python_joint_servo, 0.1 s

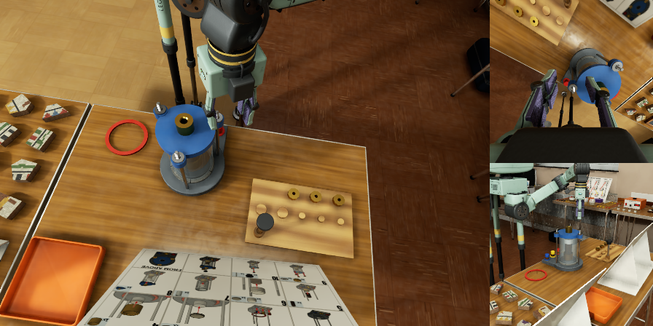R joints -80 111 63 113 60 105 110, 592 115 1037, 0 1 -100, 47 -88 0, 51. Torso joints 614. Base. Camera 883 134 1457, -43 4 -90, -8 99 8
arm.servo_j([-1.393, 1.933, 1.102, 1.967, 1.046, 1.830, 1.921])
arm.gripper.move(0.051)
torso.move(0.614)
base.move(0.000, 0.000, 0.000)

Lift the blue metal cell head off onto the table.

arm.servo_j([-1.318, 1.939, 1.075, 2.017, 1.015, 1.820, 1.929])
arm.gripper.move(0.055)
